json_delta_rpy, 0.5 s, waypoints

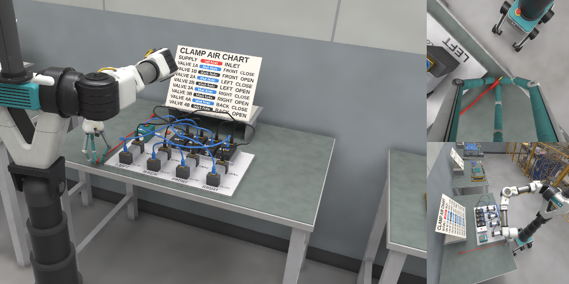R 463 44 854, 0 0 -100, -12 99 0, 9, tips 0 -14 199, 9 6 198, -6 5 197. Base. Camera -938 -674 1803, 86 14 -48, 19 -98 5

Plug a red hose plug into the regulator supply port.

{"arm": {"position": {"x": -85.9, "y": 7.6, "z": -0.9}, "rotation": {"roll": -0.2, "pitch": 0.2, "yaw": 6.3}, "grip": 0.00, "thumb": {"thumb_x": 0.0, "thumb_y": 16.0, "thumb_z": -5.0}, "index": {"index_x": -5.9, "index_y": -12.6, "index_z": -4.1}, "middle": {"middle_x": 0.5, "middle_y": -10.8, "middle_z": -1.9}}}
